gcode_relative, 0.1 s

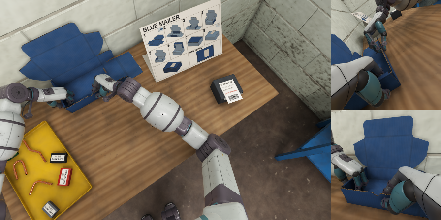R 806 -14 62, 8 58 -81, 99 7 15, 0, tips 22 48 152, 31 65 155, 6 66 154. L 831 153 28, 0 5 -100, -17 98 5, 5, tips 21 -47 151, 29 -71 152, 6 -73 152. Base. Camera 286 -161 978, 30 -13 -94, -41 -91 0

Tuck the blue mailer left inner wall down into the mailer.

T2 G91 G1 X0.0 Y-0.6 Z1.3 A-0.9 B-0.6 C0.0 S0.2
T2 M100 (thumb) -0.8 6.1 1.1
T2 M100 (index) 0.0 -2.1 1.1
T2 M100 (middle) 0.0 -1.1 -0.9
